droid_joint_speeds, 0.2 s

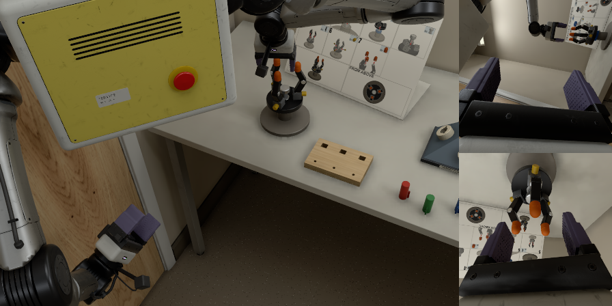R joints 0 70 -40 131 33 -76 -94, 302 -366 250, 21 -14 -97, 48 88 -2, 72. L joints -56 1 -4 91 123 -91 105, -28 69 208, 38 -84 37, 37 -23 -90, 94. Torso joints 603. Base. Camera -722 17 1100, 66 -15 -73, -31 -95 -9

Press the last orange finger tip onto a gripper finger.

[0.00, -0.17, -0.09, -0.33, -0.16, 0.22, -0.16, 0.61, 0.00, 0.00, 0.00, 0.00, 0.00, 0.00, 0.00, 0.00, 0.000, 0.000, 0.000, 0.00]
